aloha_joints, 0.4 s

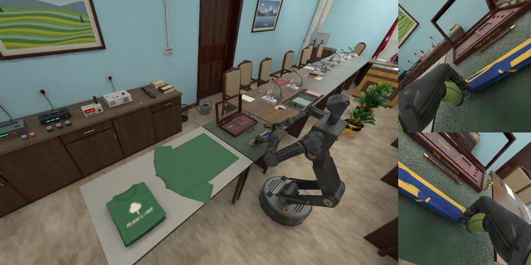R joints 69 47 -96 122 -154 74 -93, 450 -145 47, 5 0 -100, 100 1 5, 0, tips 14 42 125, 22 52 126, 6 49 126, -13 47 122, -28 49 109. L joints 41 52 -71 127 5 -74 78, 451 175 47, 25 0 -97, -97 -2 -25, 0, tips 14 -35 123, 21 -47 124, 5 -44 124, -13 -47 122, -28 -49 109. Torso joints 381. Base. Camera -81 1468 1147, 58 -53 -62, -66 -75 4
[0.708, 0.908, -1.233, 2.209, 0.082, -1.298, 1.356, 0.00, 0.014, -0.035, 0.123, 0.021, -0.047, 0.124, 0.005, -0.044, 0.124, -0.013, -0.047, 0.122, -0.028, -0.049, 0.109, 1.213, 0.818, -1.675, 2.126, -2.686, 1.298, -1.627, 0.00, 0.014, 0.042, 0.125, 0.022, 0.052, 0.126, 0.006, 0.049, 0.126, -0.013, 0.047, 0.122, -0.028, 0.049, 0.109, 0.381, 0.000, 0.000, 0.000]

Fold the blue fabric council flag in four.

[0.633, 0.926, -1.257, 2.253, -0.009, -1.309, 1.400, 0.00, 0.019, -0.065, 0.109, 0.019, -0.028, 0.115, 0.005, -0.037, 0.120, -0.013, -0.047, 0.122, -0.028, -0.049, 0.109, 1.163, 0.827, -1.702, 2.180, -2.760, 1.329, -1.577, 0.00, 0.019, 0.078, 0.106, 0.018, 0.029, 0.115, 0.005, 0.039, 0.120, -0.013, 0.048, 0.122, -0.028, 0.049, 0.109, 0.381, 0.000, 0.000, 0.000]
